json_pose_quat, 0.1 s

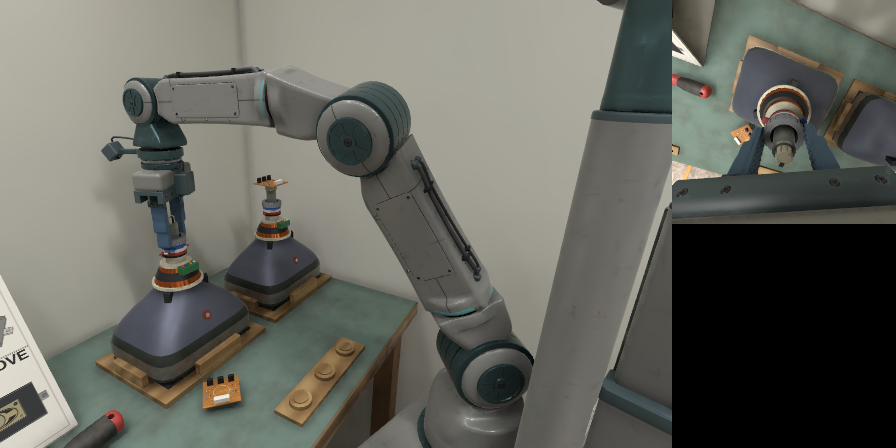R 516 279 998, 0 0 -100, 70 -72 0, 45. Camera -140 489 1247, 69 -64 -33, -67 -74 2
{"arm": {"position": [0.516, 0.279, 0.998], "rotation": [0.000, -0.927, -0.375, 0.001], "gripper": 0.045}}

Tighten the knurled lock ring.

{"arm": {"gripper": 0.041}}
